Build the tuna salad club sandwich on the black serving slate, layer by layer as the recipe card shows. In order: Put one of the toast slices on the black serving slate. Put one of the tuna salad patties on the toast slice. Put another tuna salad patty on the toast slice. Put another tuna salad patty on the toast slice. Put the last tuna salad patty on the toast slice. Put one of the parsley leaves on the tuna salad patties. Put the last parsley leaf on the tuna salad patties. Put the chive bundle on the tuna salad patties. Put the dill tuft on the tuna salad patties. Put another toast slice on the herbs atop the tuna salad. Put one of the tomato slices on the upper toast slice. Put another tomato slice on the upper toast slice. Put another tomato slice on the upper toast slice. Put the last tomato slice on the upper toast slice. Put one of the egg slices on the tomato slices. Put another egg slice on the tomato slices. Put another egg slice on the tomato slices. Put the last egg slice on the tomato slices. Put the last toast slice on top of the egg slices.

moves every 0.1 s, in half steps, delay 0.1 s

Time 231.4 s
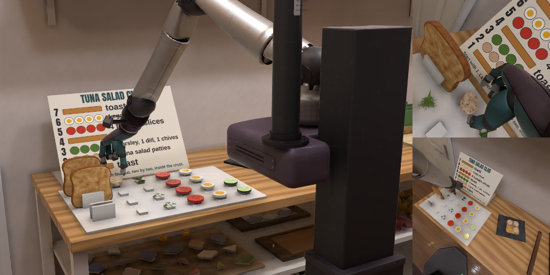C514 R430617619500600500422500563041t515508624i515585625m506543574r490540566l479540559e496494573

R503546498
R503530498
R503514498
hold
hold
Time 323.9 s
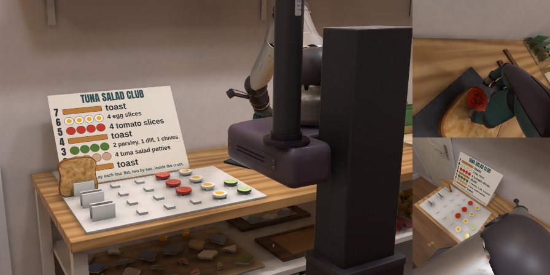C514 R550614700500600500542500591027t515517624i516573625m506545563r490543555l478542551e559504609

Rt502512498
hold
Rt501506499i500494499
Rt499500500i500499500
Rt499498500i500502500
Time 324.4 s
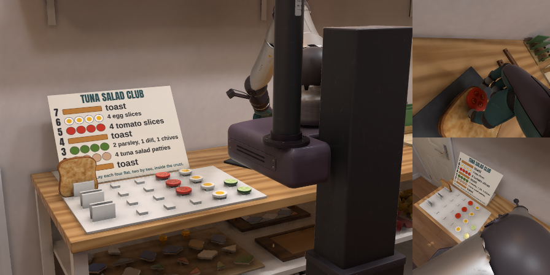C514 R551614700500600500542500591027t516517624i515573625m506545563r490543555l478542551e559504609

Rt499496500i500504500
Rt500494500i500507500m500499503r500499502l500499501
Rt500496500i500506500m500499506r500496504l501498505
Rm500500506r500499505l500499503
Rm500500506r500499503l501498503
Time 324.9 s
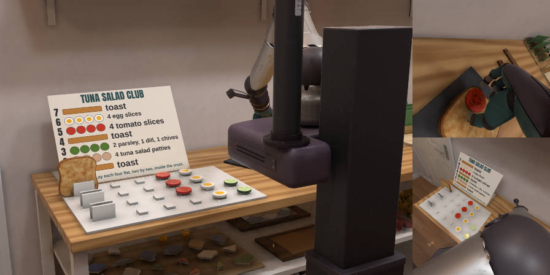C514 R551614700500600500542500591037t515511624i515581625m506544568r490541559l478540555e559504609

R501494497t500497500i500504500m500500505r500501504l501498503
R497472495m500500504
R492450486500498500500m500500502r500501503
R471442459500494500500r500500502l500500502e481436472
R450452425500490500500e461422463
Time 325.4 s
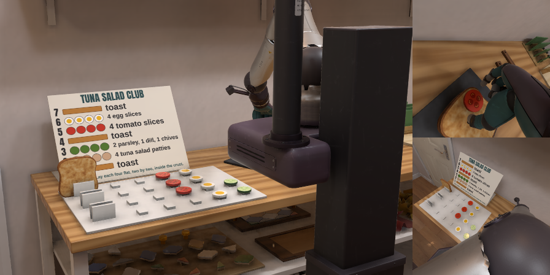C514 R550610699500600500542500591041t515508624i515585625m506544574r490541564l479538558e559502608

R429474398500486500500r500499501
R422492386500486500500r500499501l500501501
R420504380500484500500
R422508379500484500500
R425510377498484501500r500500501
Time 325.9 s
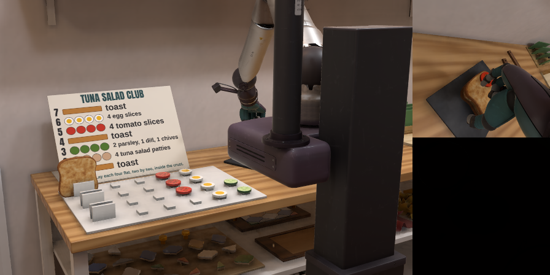C514 R534606677500600501532499595042t515508624i515585625m506544574r490540566l478539560e544485597

R426510379498484501500
R427510380498484501500
R424510382500484500500
R421508382500484500500
R418508381500484500500
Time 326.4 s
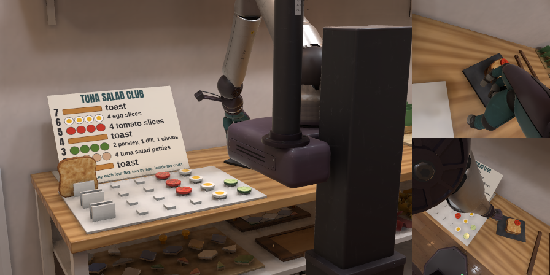C514 R519608655500600500522500598042t515508624i515585625m506544574r490540566l478539560e535479590

R421510382498484501500
R423514385498482501500
R425518384498482501500
R427520383500482500500
R427518383500484500500
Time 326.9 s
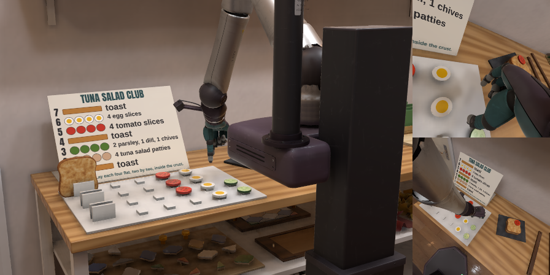C514 R503611631500600500510500600042t515508624i515585625m506544574r490540566l478539560e527476584

R427514383500484500500
R429514386500484500500
R435518392500484500500
R446524411500486500500
R461528435
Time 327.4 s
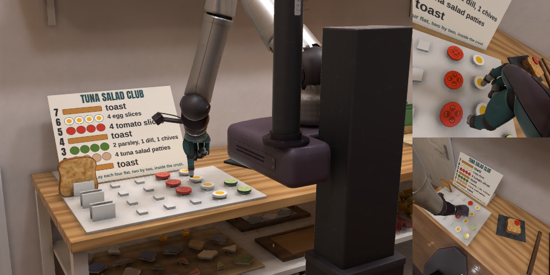C514 R488614608500600501498499600042t515508624i515585625m506544574r490540566l478539560e517478579

R478522464
R490510483498498501500
R499502494
hold
hold
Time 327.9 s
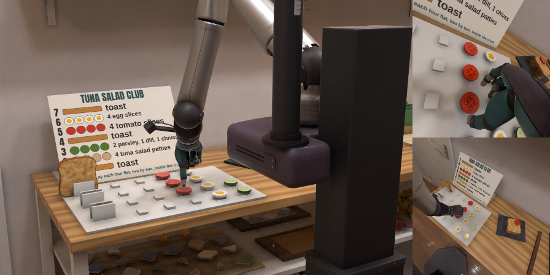C514 R483618602500600500495500600042t515508624i515585625m506544574r490540566l478539560e511481578

hold
hold
hold
R505500501
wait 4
R502516499
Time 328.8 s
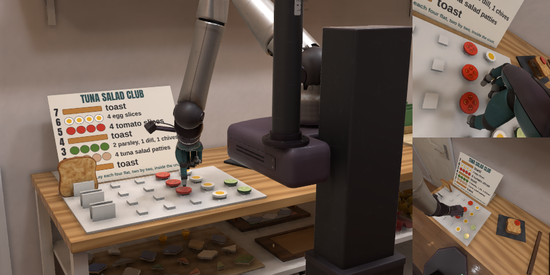C514 R484618602500600500495500600042t515508624i515585625m506544574r490540566l478539560e512481578

R502534499
R501546497
R499544498
R499528498
R501514497
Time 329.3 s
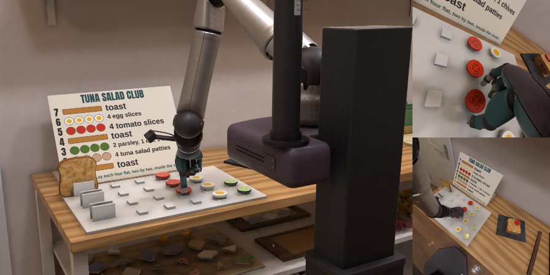C514 R483625602500600500495500600042t515508624i515585625m506544574r490540566l478539560e509487581

hold
hold
hold
R503498498t500505500i500494500
R506498499t500511500i500487500
Rt500511500i500488500
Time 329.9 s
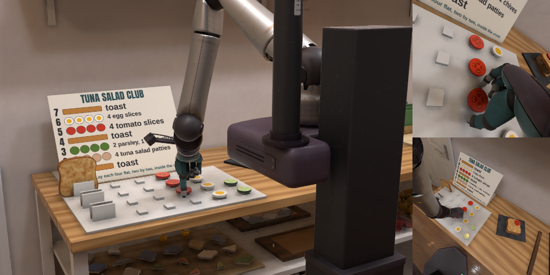C514 R483626601500600500495500600037t515511624i515581625m506544574r490540566l478539560e508489582

Rt500510500i500495500
Rt500498500
Rt501501499i501494499r500500499l501500499
Rt501506499i501489498m500500497r500500497l501500497
Rt501511498i501489498
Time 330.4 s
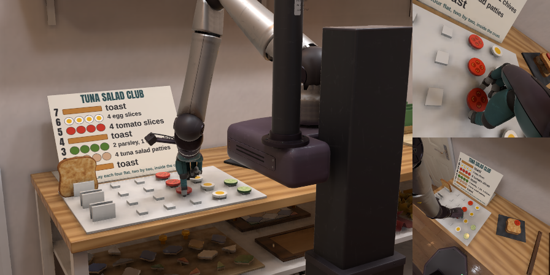C514 R484626602500600500495500600028t515515624i516573625m506544574r490540566l479539559e508489582

Ri501491499m500500497r500500497l501500497
Rt501513498i501489498m500500497r500500497
Rm500500497r500500497l500500498
Rm500500497r500500497l500500498
hold
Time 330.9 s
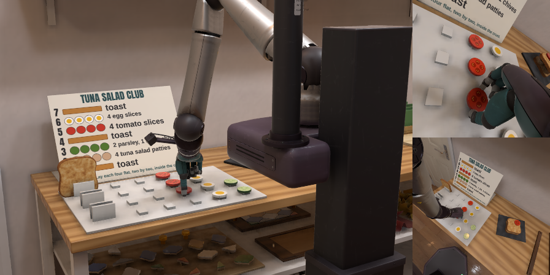C514 R484626602500600500495500600026t515517624i515573625m506544568r490540560l479539555e508489582

Rt500511499m500500497r500501497l500501498
hold
Rm500500497l500501498
R503494501m500501498r499501498
R505474504
R513452513
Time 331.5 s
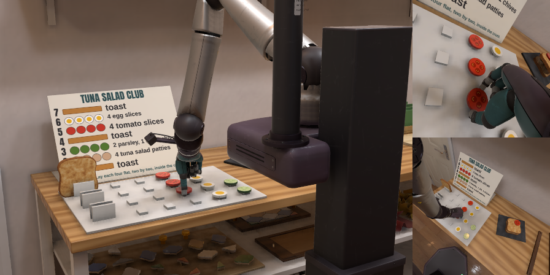C514 R484625602500600500495500600027t515517624i515573625m506545563r490542556l478541552e508488582

R529438541r500502499l500501499e553444491
R548438571e568446501
R565454599e575460515
R572470611500498500500
R574480614
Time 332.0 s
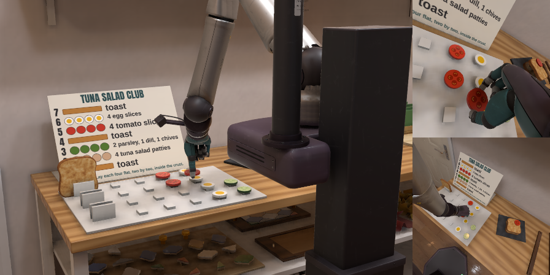C514 R491615613500600500495500600027t515517624i515573625m506545563r490543556l478542551e518479581

R574484614
R577484615
R581482617
R583482618500498500500
R582480616
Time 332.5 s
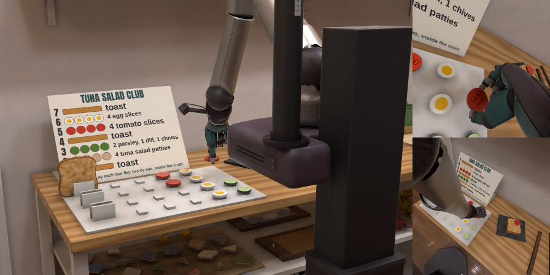C514 R506612637500600499494501600027t515517624i515573625m506545563r490543556l478542551e530478587

R579482616
R577484615
R578484617503498501500
R578484617
R579482616
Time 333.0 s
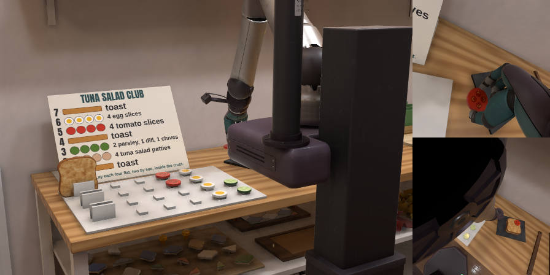C514 R522609662500600499493501600027t515517624i515573625m506545563r490543556l478542551e539480592

R579482611
R576482610
R572488606500498500500
R558500589
R544512565
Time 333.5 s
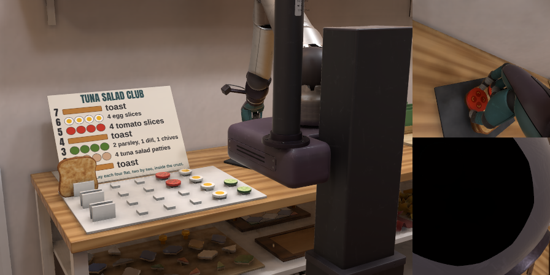C514 R539606687500600499492501600027t515517624i515573625m506545563r490543556l478542551e545489600

R526512536
hold
hold
R501500497
hold
hold
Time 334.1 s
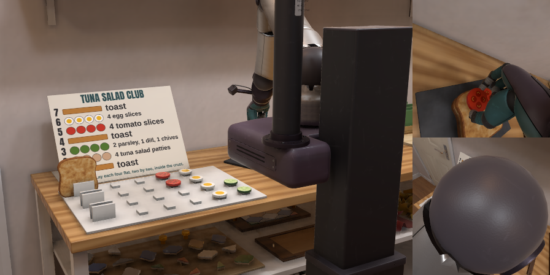C514 R542608691500600500491500600027t515517624i515573625m506545563r490543556l478542551e546493603

hold
hold
R498498497
hold
hold
hold
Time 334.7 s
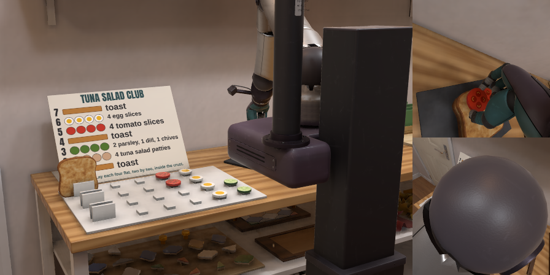C514 R541608691500600500491500600027t515517624i515573625m506545563r490543556l478542551e546493603

hold
R503512498
R503526498
R505536497t502512498
R504534495502500499500
hold
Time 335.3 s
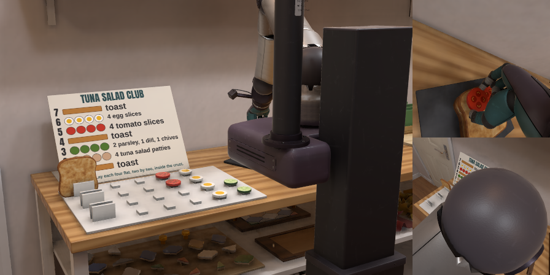C514 R542613691500600500491500600027t515517624i515573625m506545563r490543556l478542551e548496604

R502510496
hold
hold
hold
R502498499t500508499i501491499
Rt500503500i500497500
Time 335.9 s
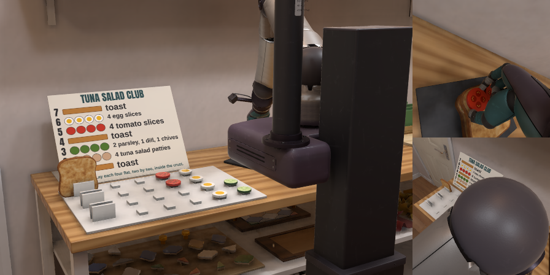C514 R542615691500600500491500600027t516517624i515573625m506545563r490543556l478542551e549496605

Rt500499500i500501500
R502498499t500497500i500503500
Rt500495500i500505500
Ri500506500m500499505r500498504l500498504
R501498497t500499500m500498507l500499503
Rm500499507r500498507l501498506
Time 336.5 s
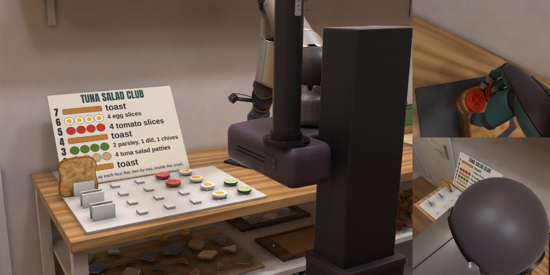C514 R542614691500600500491500600034t515512624i515579626m506544565r490543557l478541552e549496605

R500484496t500496500i500505500m500500506r500500504l501499504
R496458493r500500504l500500503
R478444476498498501500t500497500l500500502
R451446446498496501500m500500501r500500502
R423468420500494500500
